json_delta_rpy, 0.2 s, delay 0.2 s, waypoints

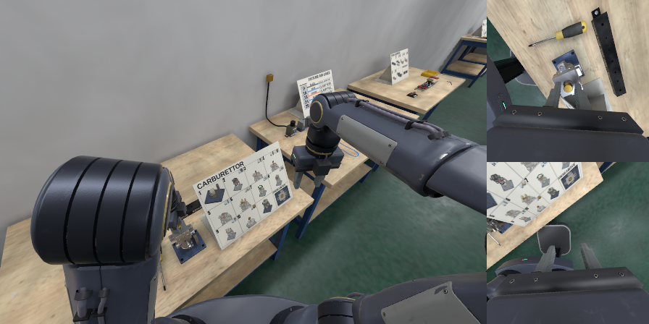R 384 -205 367, 0 0 -100, 6 -100 0, 50. L 378 198 181, 0 1 -100, 100 3 0, 27. Base. Camera 55 -6 772, 72 -4 -69, -6 -100 0

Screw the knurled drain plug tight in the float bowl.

{"right": {"position": {"x": -0.4, "y": 0.0, "z": 0.4}}, "left": {"position": {"x": 0.4, "y": 0.4, "z": -0.2}, "rotation": {"roll": -0.2, "pitch": -0.4, "yaw": 34.5}}, "base": {"forward": 0.0, "left": 0.1, "turn_left": 0.0}}
